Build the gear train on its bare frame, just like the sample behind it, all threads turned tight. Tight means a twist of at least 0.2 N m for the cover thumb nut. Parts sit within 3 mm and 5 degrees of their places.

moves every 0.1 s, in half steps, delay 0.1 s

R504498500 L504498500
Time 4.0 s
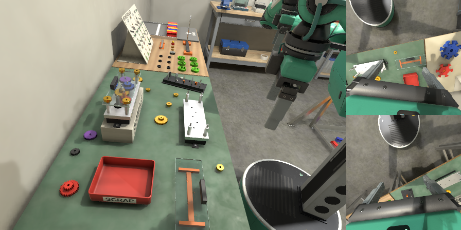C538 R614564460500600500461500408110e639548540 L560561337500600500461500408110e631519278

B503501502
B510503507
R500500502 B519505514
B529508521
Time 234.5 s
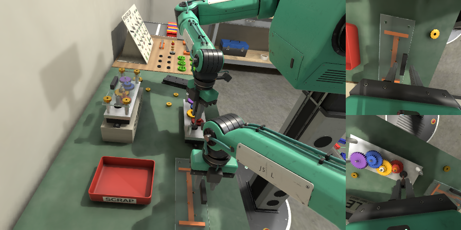C538 R533614395500600500555500417012e520547486 L535627329500600500600500498034e583542256

R500504504
R500506504
R502504502
R502504502
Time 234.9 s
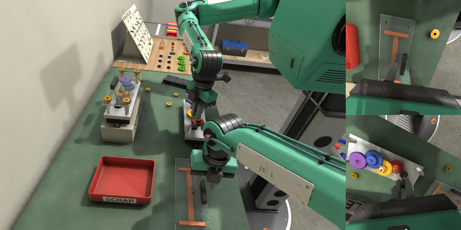C538 R533615395500600500555500417012e521548486 L535627329500600500600500498034e583542256

hold
hold
hold
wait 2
R504500500
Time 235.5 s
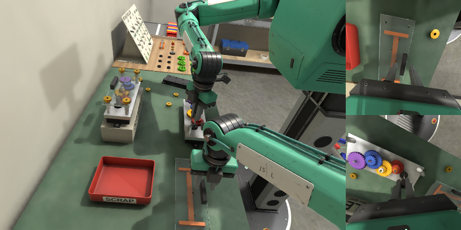C538 R533616395500600500555500417012e521548486 L535627329500600500600500498034e583542256

R506502500
R504506500
R502508502
R502512502
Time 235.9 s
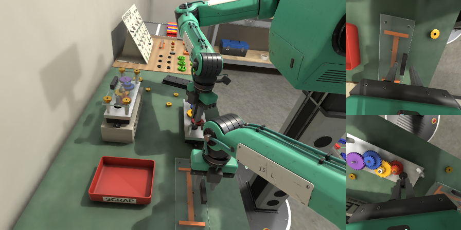C538 R533617395500600500555500417012e521549486 L535627329500600500600500498034e583542256

R500514502
R502514502
R502514502
R502512502
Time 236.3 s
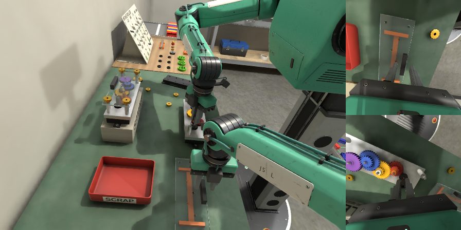C538 R533620395500600500555500417012e521551486 L535627329500600500600500498034e583542256

R502510500
R502508500
R502508500
R502506502
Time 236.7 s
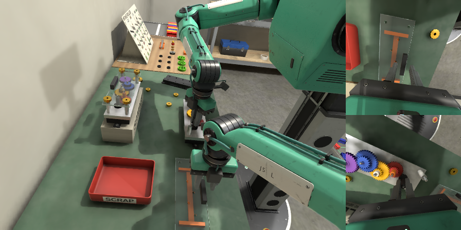C538 R533623394500600500555500417012e522552485 L535627329500600500600500498034e583542256

hold
R502500502
hold
hold
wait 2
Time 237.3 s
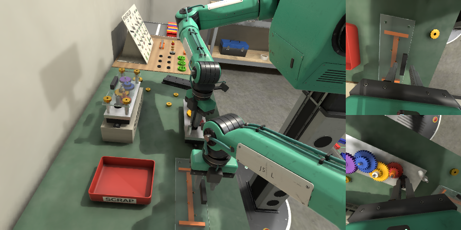C538 R533624394500600500555500417012e522553485 L535627329500600500600500498034e583542256

hold
R502500502
hold
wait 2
R502500502500500500514
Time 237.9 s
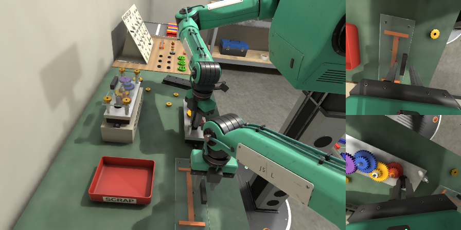C538 R533624394500600500555500417012e522553485 L535627329500600500600500498034e583542256

R502500502500500500509
hold
hold
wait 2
R500482502e494486500
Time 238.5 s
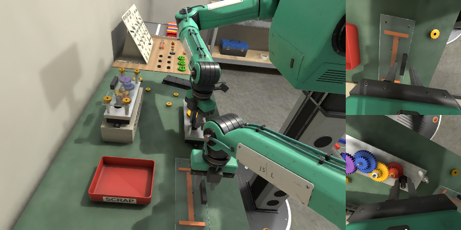C538 R533624394500600500555500417021e522553485 L535627329500600500600500498034e583542256

R500464502e490476502
R502448504e490470504
R502442508500498500505
R497450520500488500500
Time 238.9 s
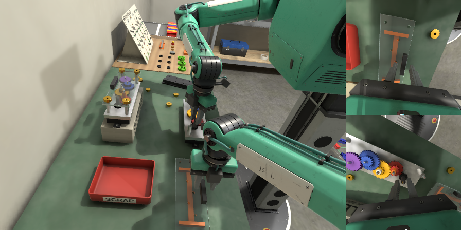C538 R533618394500600500555500417021e521549486 L535627329500600500600500498034e584542256

R493466534500478500500
R491484548500470500500
R490494554500466500500
R490498556500466500500
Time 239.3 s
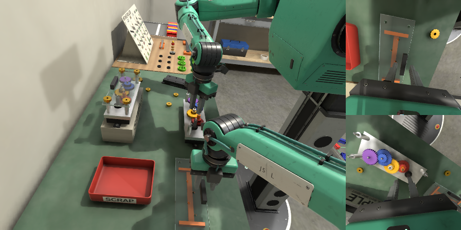C538 R531610401500600500567500425026e520543492 L535627329500600500600500498034e583542256

R488498556500466500500
R488496556500466500505
R488496558500466500500
R488496558500466500500e516476552
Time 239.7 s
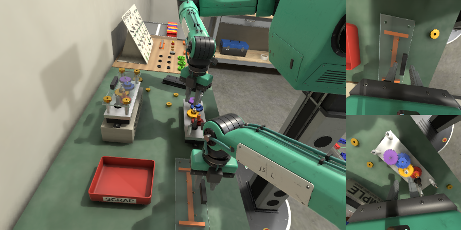C538 R528610412500600500583500445027e523540504 L535627329500600500600500498034e584542256

R488496558500466500500
R488496556500466500500
R490496556500466500503
R490496556502466502500
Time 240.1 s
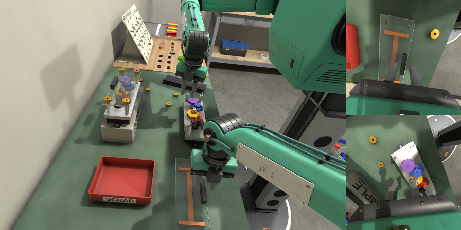C538 R525609424500600500595499468031e526535516 L535627329500600500600500498034e584542256

R492498556502466502500
R492500554500466500500
R492502554500466500503
R492508554500464500500
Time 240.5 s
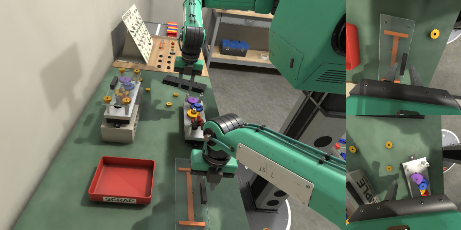C538 R523609436500600500600500493034e531532526 L535627329500600500600500498034e584542256

R493512550500464500500
R493514544500466500500e521490531
R493516542500466500500e519490525
R495518542500466500500
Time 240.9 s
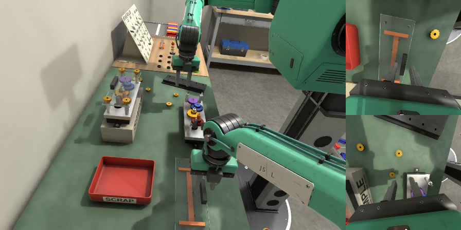C538 R521611445500600500599500516037e537530534 L535627329500600500600500498034e584542256

R495518542500466500504
R495516544500466500500
R491514542500466502500
R491514542500466502500
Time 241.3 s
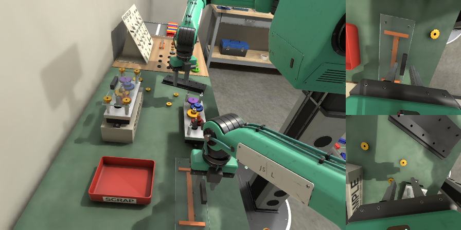C538 R519616455500600500590500543041e542529540 L535627329500600500600500498034e584542256

R491518540500468500500
R493526532500474500500
R495538524500482500500
R498544512
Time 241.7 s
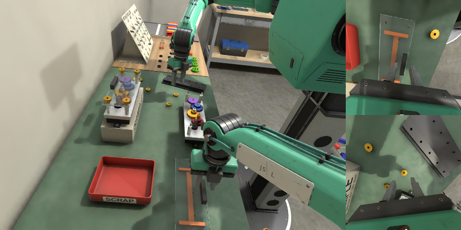C538 R517620463500600500578500562041e546530544 L535626329500600500600500498034e584542256

R502544502
R502536496e488514486
R502524498e490508488
R500510498
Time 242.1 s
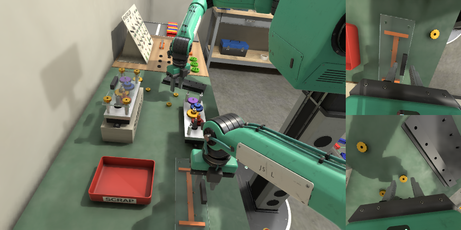C538 R516629464500600500576500565041e545534543 L535627329500600500600500498034e584542256

hold
hold
hold
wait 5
L502502498500498500496
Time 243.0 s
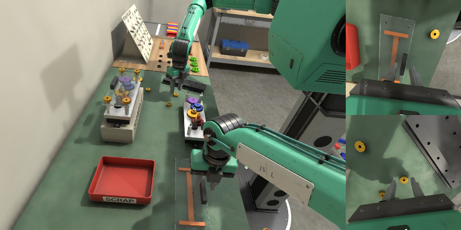C538 R516631464500600500576500565041e544534542 L535627329500600500600500498034e584542256

L502508496500498500492
L502512494
L502516496
L500518498
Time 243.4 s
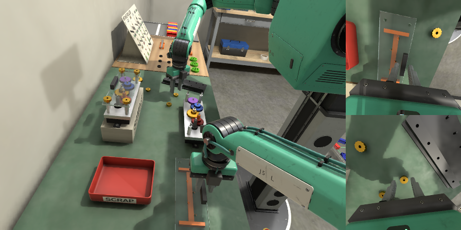C538 R516631464500600500576500565041e544534542 L535629328500600500600500499026e584542256

L500520500
L502518500
L502514502
L502508500
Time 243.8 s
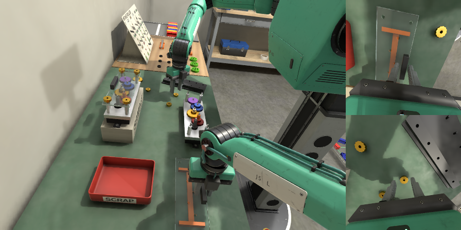C538 R516631464500600500576500565041e544534542 L535633328500600500600500498026e583544256

L502504500
L502502500
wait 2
L502502500500500500474
hold
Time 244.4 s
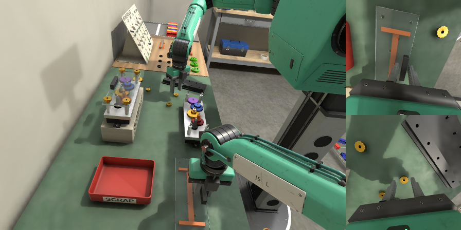C538 R516631464500600500576500565041e544534542 L535634328500600500600500498026e583544256

hold
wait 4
L502500498
L502496498
L502490498
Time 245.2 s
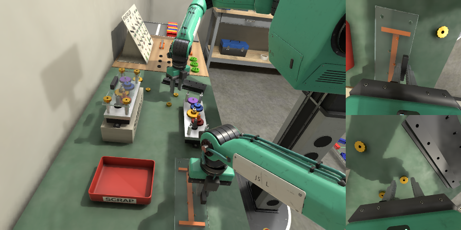C538 R516631464500600500576500565041e544534542 L535634328500600500600500498014e583544256

L504486500
L506482502
L504480502
L502476500
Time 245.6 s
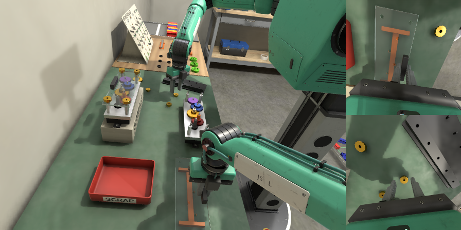C538 R516631464500600500576500565041e544534542 L535632328500600500600500498014e584543256

R502500500 L502468500
L502460500e500480496
L500452502500502502500
L500450506500506500500
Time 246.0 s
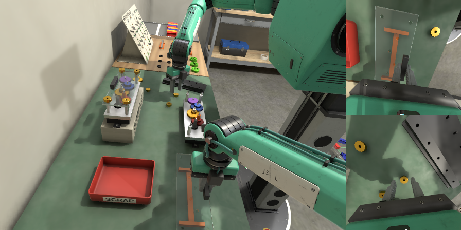C538 R516631464500600500576500565041e544534542 L535626328500600500600500498014e585540255

L500460514500518500500
L499474520500526500500
L499484522500530500500
L499486522500532500500
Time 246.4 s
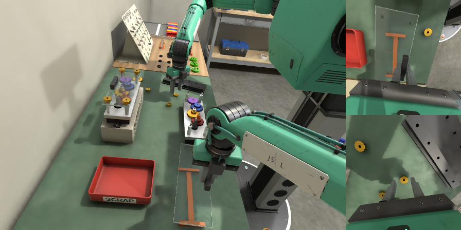C538 R516631464500600500576500565041e544534542 L535618330500600500599500487014e584538255

L499486520498532502500
L499484522500532502500
L499486524500532500500
L499488522500532500500
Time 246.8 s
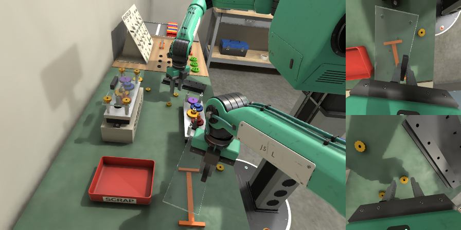C538 R516631464500600500576500565041e544534542 L534615334499600500593501464014e581540256

L501488522500532500500
L501486524500532500500
L501484524500532500500
L499484526500532502500e472500513
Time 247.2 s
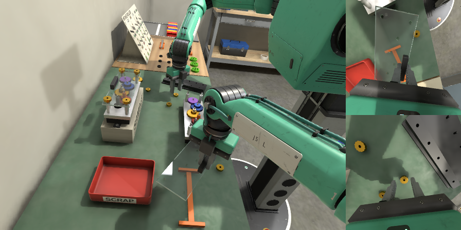C538 R516631464500600500576500565041e544534542 L534613339500600500582500443014e576541258

L501486524500532502500
L501486522500532500500
L501486522500532500500
L499486522500530500500
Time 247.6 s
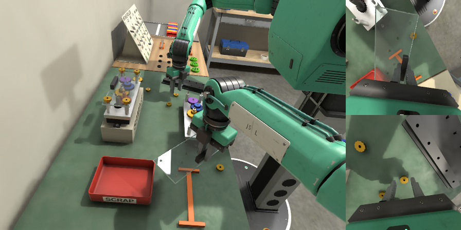C538 R516631464500600500576500565041e544534542 L533610344500600500566500425014e572541260

L499484522500530500500
L499484522500532500500
L501484522500532500500
L501484522500532500500
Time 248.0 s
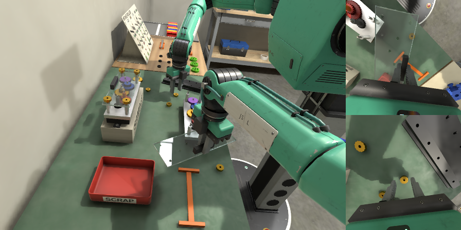C538 R516631464500600500576500565041e544534542 L533608348500600500549500413014e567542263

L499486524500532500500
L497490524500532500500
L499494526500532500500
L499496528500532500500e471500519
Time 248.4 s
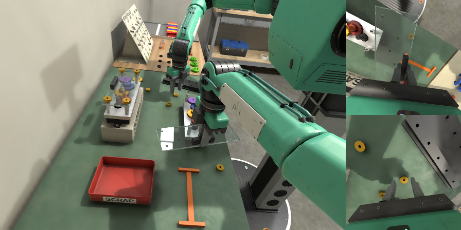C538 R516631464500600500576500565041e544534542 L532605353500600500524500403014e562543266

L499496528500532502500e471498521
L499496528502532502500
L499498528500532500500
L499498528500530500500
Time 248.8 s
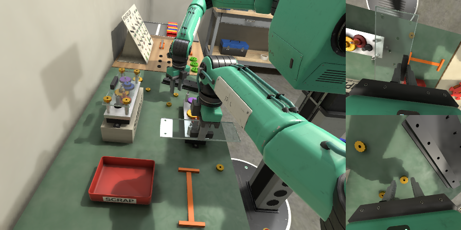C538 R516631464500600500576500565041e544534542 L531605359500600500500500400014e556543270

L499498530500532500500
L501498530500532500500
L501496530500532500500
L501496532500532500500
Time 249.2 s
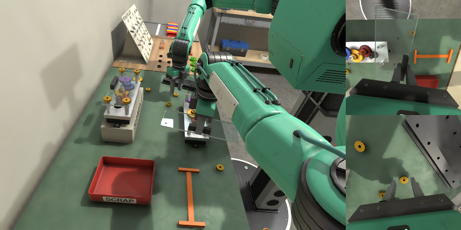C538 R516631464500600500576500565041e544534542 L530605365500600500477500403014e550544275

L499498532502532500500
L497498530502532500500
L497498528500530500500
L499498528500530500500e471496529
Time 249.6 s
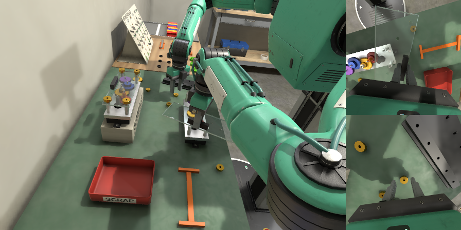C538 R516631464500600500576500565041e544534542 L530605371500600500457500410014e545545280

L499498528500532500500e473494527
L497496528500532500500
L497496528500532502500
L501498530500532500500
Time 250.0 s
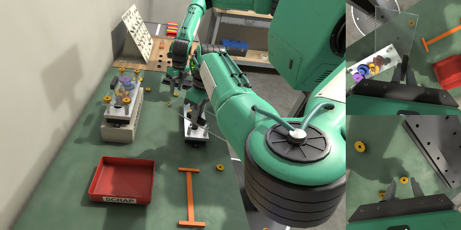C538 R516631464500600500576500565041e545534543 L529605378500600500435500424014e539545286

L501500532502532500500
L499500534502532500500
L499500538500532500500
L499500542500532500500
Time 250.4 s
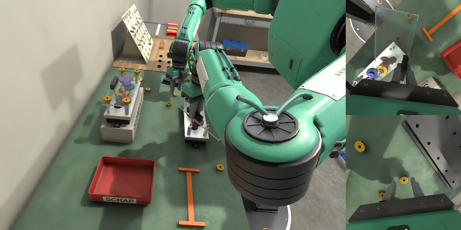C538 R516631464500600500576500565041e544534543 L528605385500600500419500442014e535545292

L499498548500532500500
L501494550500532500500
L502494552500532500500
L501498550500530500500
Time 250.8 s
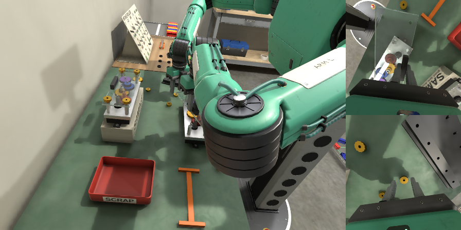C538 R516631464500600500576500565041e544534543 L528605395500600500407500463014e528545302

L499500550502530500500e476494553
L497500550502532500500e477492551
L497498546500530502500
L499500538500526502500
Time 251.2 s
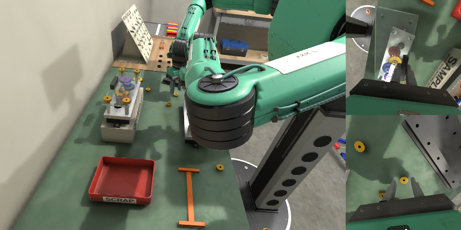C538 R516631464500600500576500565041e545534543 L527605406500600500401500485014e523545313

L499506526500518500500
L498514516502512500500
L500520506
L502520500500502500500
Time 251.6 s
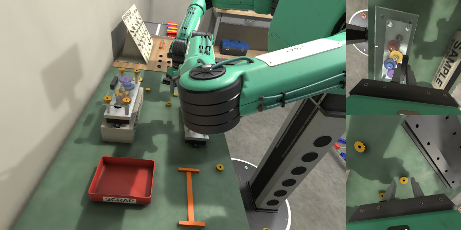C538 R516631464500600500576500565041e544534543 L526607413500600500400500500014e521545320

hold
L502502500
hold
hold
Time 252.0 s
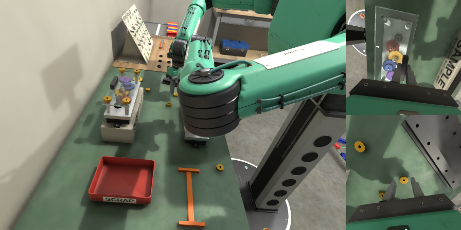C538 R516631464500600500576500565041e545534543 L526610413500600500400500501014e521547320

hold
hold
hold
L502498496
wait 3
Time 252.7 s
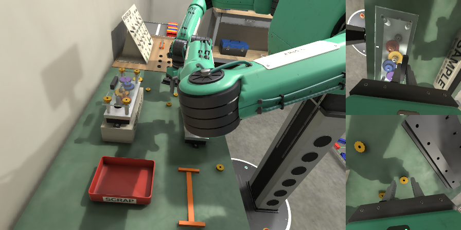C538 R516631464500600500576500565041e545534543 L526610413500600500400500501014e521547320

hold
L504502500
L506506500
L506506500500502498500
L504504500
L504504498
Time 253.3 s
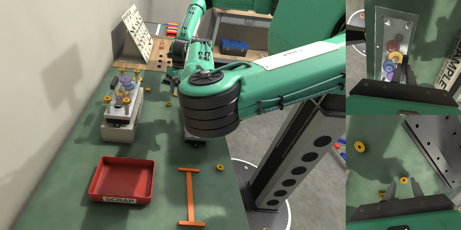C538 R516631464500600500576500565041e545534543 L527612413500600500400500502014e521548320

hold
L502500498
hold
hold
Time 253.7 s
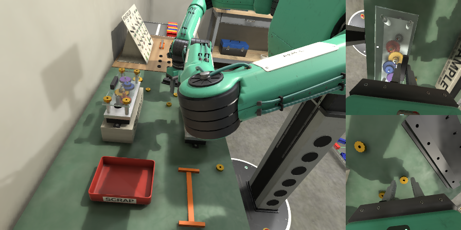C538 R516631464500600500576500565041e545534543 L527613413501600500400501502014e522548320

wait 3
L502498498
L502500498
hold
L502502500500498500500
L502502500
L504502500
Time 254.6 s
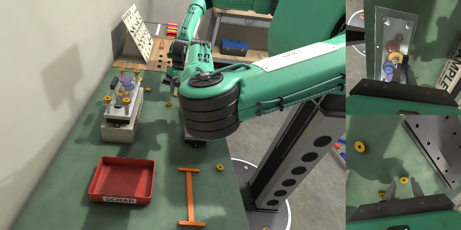C538 R516631464500600500576500565041e545534543 L527613413500600500400500501014e522549320

L504502500
L502502498
L500502498
L500502500
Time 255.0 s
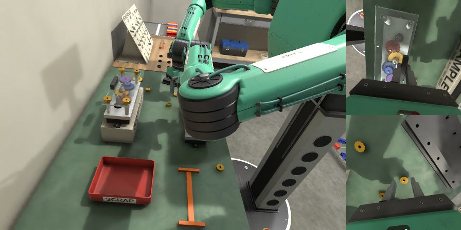C538 R516631464500600500576500565041e545534543 L527614413500600500400500501014e522549321

L502502500
L504502500
hold
L504500500
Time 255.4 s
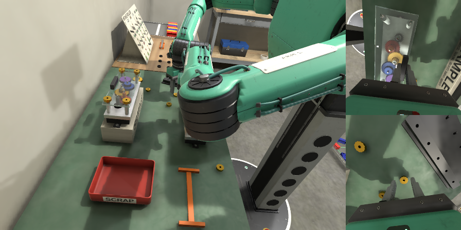C538 R516631464500600500576500565041e545534543 L527615413501600500400501501014e522550321

hold
L504500498
hold
hold
hold
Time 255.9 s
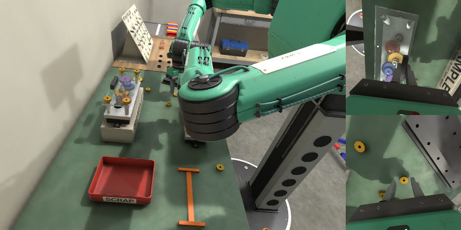C538 R516631464500600500576500565041e545534543 L527616413500600500400500502014e522550321

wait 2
L502498500
L502500500
L502502500
L502504500
hold
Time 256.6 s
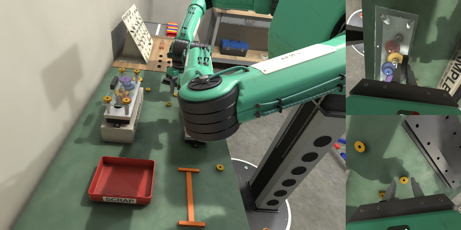C538 R516631464500600500576500565041e545534543 L527616413500600499400500502014e522550321

L502502498
L502502498
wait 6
L502504498500500500515
L502504498500500500512
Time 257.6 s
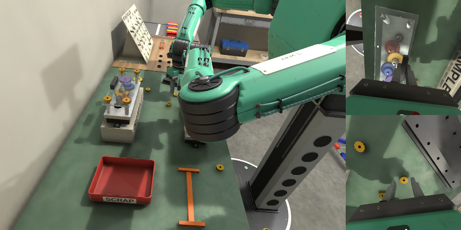C538 R516631464500600500576500565041e544534543 L527617413500600500400500501014e522550321

hold
hold
hold
hold
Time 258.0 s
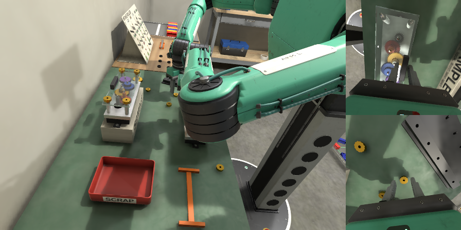C538 R516631464500600500576500565041e544534543 L527617413501600500400501502026e522550321

L500490498
L500474498
L502454496
L506446490500498500505
L509456480500488500500
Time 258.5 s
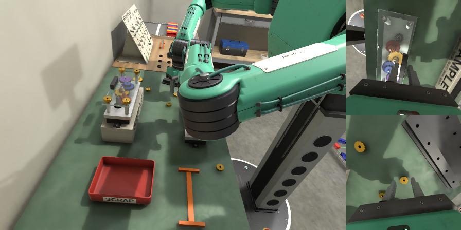C538 R516631464500600500576500565041e544534543 L527612413501600500400501501026e522548320

L515474472500476500500
L517488467500470500500
L517496463500468500500
L517500461500466500500e515500464
